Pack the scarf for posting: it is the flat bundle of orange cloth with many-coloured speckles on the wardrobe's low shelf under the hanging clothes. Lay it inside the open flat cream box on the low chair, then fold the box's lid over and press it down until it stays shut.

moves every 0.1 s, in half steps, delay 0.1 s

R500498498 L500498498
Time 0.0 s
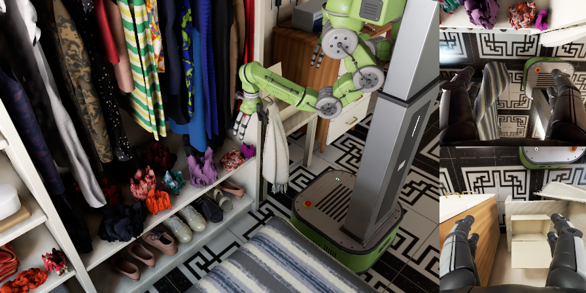C540 R625729689500600500425500433126t518426647i518574647m482574647r482426647e658685622 L522735557500600500575500566126t518574647i518426647m482426647r482574647e593697540

R492498490496494497500 L496500487
R475498479493484495500 L487502471502502502500
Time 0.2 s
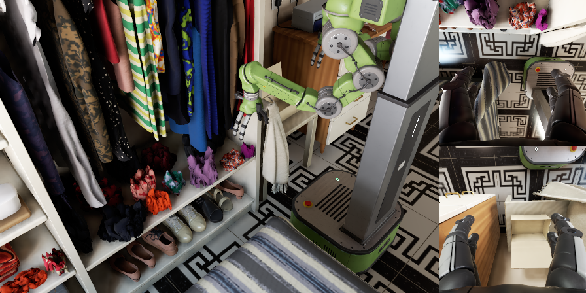C540 R625729689500600500426500433126t518426647i518574647m482574647r482426647e658685622 L522735557500600500575500566126t518574647i518426647m482426647r482574647e593696540

R452494463489470492500 L471502446503502505500
R433492445485456491500e470482511 L455504423505504505500
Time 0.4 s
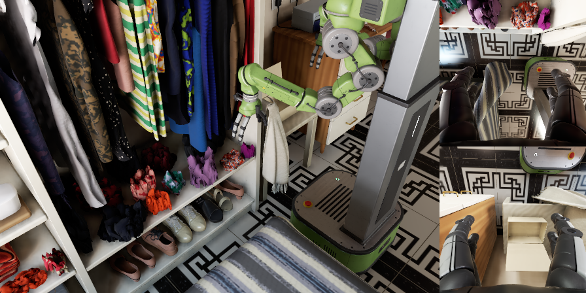C540 R621729686503600497431500428126t518426647i518574647m482574647r482426647e657684623 L520735554499600501575500566126t518574647i518426647m482426647r482574647e592697540

R422490427483444493500t500503501i500496502m500496502r500504502e469486503 L444504407505506505500
R418490412486438498500t500507502i500490503m500490503r500511503e474490489 L437502397505508505500
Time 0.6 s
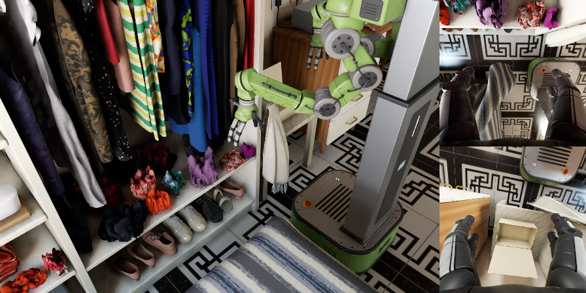C540 R614728680507599492445497417126t518426647i518574647m482574647r482426647e654682623 L514736545498600503576500565126t518574647i518426647m482426647r482574647e590697540

R422490403491436504500t500502501i500497501m500497501r500503501e484494475 L438498391503508507500
R429490396494434509500t500505501i500493502m500493502r500507502e496502467 L441496388503506507500
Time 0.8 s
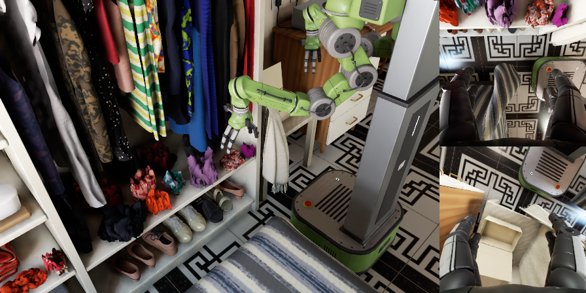C540 R605727670510599490465494406122t518430648i518568649m482568649r482432649e651681623 L507736534497600505578499562126t518574647i518426647m482426647r482574647e584697539

R438490391498430512500t500498499i500503499m500503499r500497499e505510460 L445494387
R443490386501428514500t500503501i500496501m500496501r500504501e513520460 L450494383501502504500e461492479
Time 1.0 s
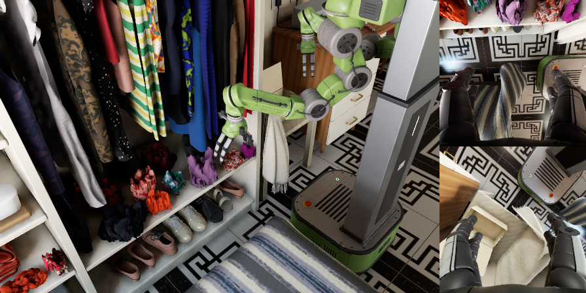C540 R597726659509599491489492401119t518432648i518567649m482567649r482433649e651681619 L501736522495600507579500561126t518574647i518426647m482426647r482574647e578696537

R450492385507428518500t500498499i500503498m500503498r500497498 L454494384503500505500
R452492384511426518500t500499499i500505498m500505498r500495498 L456492380503498505500
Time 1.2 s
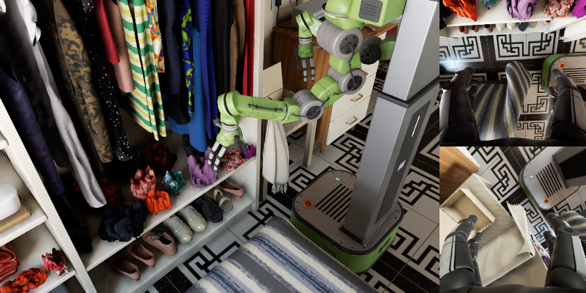C540 R591725647506600495516494402119t518431648i518566649m482566649r482434649e652682615 L496736510494599508580500560126t518574647i518426647m482426647r482574647e571694533

R454492384513424517500t500500499i500504499m500504499r500496499 L458492381501496504500
R454492384516424515500t500499499i500503499m500503499r500497499 L462496381501496504500
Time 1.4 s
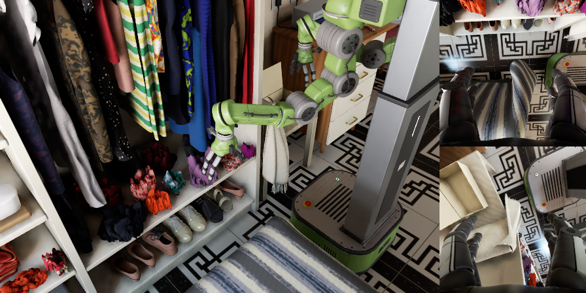C540 R586725635501600501543501410124t518430647i518570648m482570648r482431648e654685610 L491735498493599510579500561126t518574647i518426647m482426647r482574647e564692526

R451494386520424512500i500500499m500499499r500500499 L462496381501494504500
R445494387523422510500t500500499i500501499m500501499r500498499 L460498381503494505500
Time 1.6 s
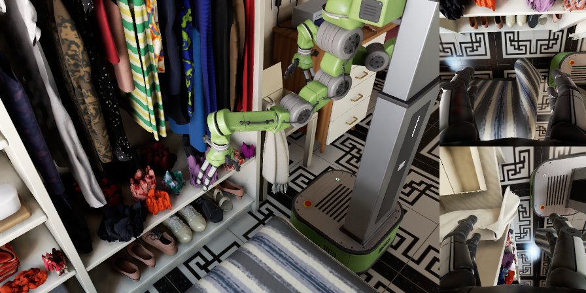C540 R581724623495600507566509425124t518431647i518571648m482571648r482430648e656687608 L487735485492599511578499562126t518574647i518426647m482426647r482574647e558690520

R436492391525422509500t500502500i500501500m500501500r500499500 L457502387503494507500
R429492398526422505500t500506501i500494502m500495502r500506502 L456506395503494507500
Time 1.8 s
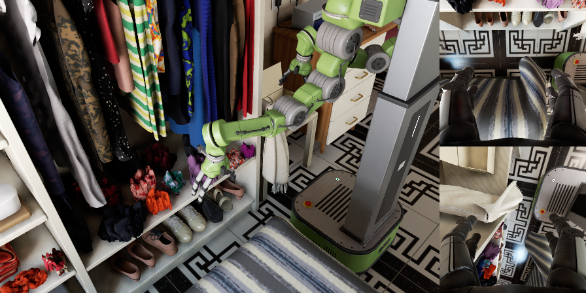C540 R575723611489598514584517448124t518431647i518571647m482570647r482429647e654688606 L483735473491599513577499564126t518574647i518426647m482426647r482574647e552686512

R419492408528426503500t500501500i500497500m500498500r500503500 L460506416503494507500
R409492417528430501500t500502501i500495501m500495501r500505501 L468504441
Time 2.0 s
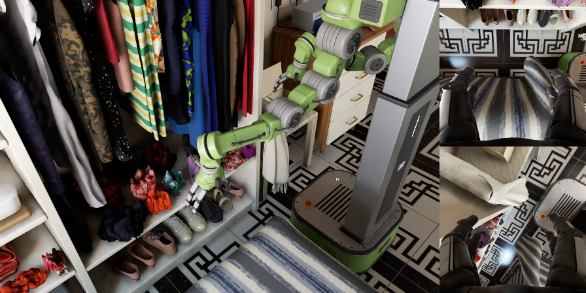C540 R566723601484597521595521475119t518434647i518569648m482569648r482431648e650687603 L478736462489598514576499566126t518574647i518426647m482426647r482574647e546682503

R401492427527434499500t500507501i500490502m500489502r500510502 L481504468499498504500
R396492437527438497500t500499500i500501500m500501500r500499500 L492500488
